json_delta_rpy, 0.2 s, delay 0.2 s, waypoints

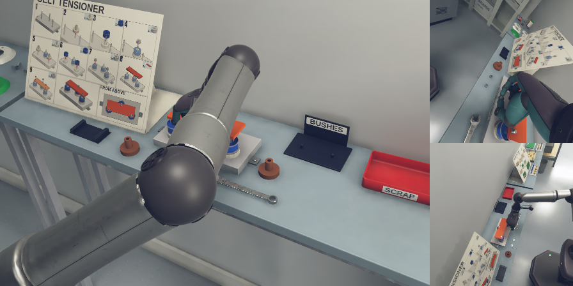R 552 -24 978, 0 0 -100, 4 100 0, 2, tips 17 34 106, 19 58 108, 6 45 62, -10 43 56, -22 42 51. Base. Camera -100 -523 1641, 64 43 -64, 52 -85 -6

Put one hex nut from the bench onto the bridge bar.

{"arm": {"position": {"x": 68.7, "y": -45.1, "z": -0.4}, "rotation": {"roll": 0.0, "pitch": 0.2, "yaw": -4.6}, "grip": 0.00, "thumb": {"thumb_x": 0.3, "thumb_y": 5.2, "thumb_z": -2.5}, "index": {"index_x": 0.9, "index_y": -5.6, "index_z": -2.9}, "middle": {"middle_x": 0.0, "middle_y": -0.8, "middle_z": 0.5}, "ring": {"ring_x": -0.3, "ring_y": -0.6, "ring_z": 0.1}, "little": {"little_x": 0.7, "little_y": -0.9, "little_z": 0.8}}, "base": {"forward": -0.2, "left": -0.4, "turn_left": 0.0}}
